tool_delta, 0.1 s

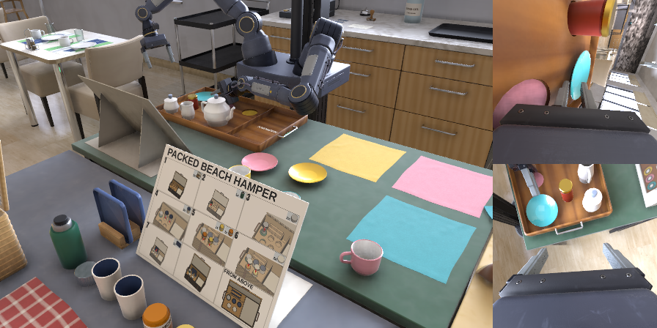R -413 527 1835, 28 90 -32, -76 0 -65, 109. L -168 672 1754, -69 45 57, -34 -89 29, 22. Base. Camera 711, -2 51 86, 100 3 0

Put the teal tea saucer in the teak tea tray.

L501497493500500500499 B500500500
